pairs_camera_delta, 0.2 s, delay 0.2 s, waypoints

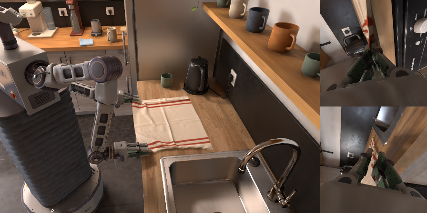R -79 213 1125, 95 -2 31, -15 84 51, 18. L -156 -50 1495, 94 8 32, -26 80 55, 2. Camera 898, 1 -79 -61

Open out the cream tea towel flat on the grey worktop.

R: position x=+11 y=-4 z=+12 | L: position x=+0 y=+0 z=+0 rotation rx=+0.0 ry=+0.0 rz=+0.1 grip=-2
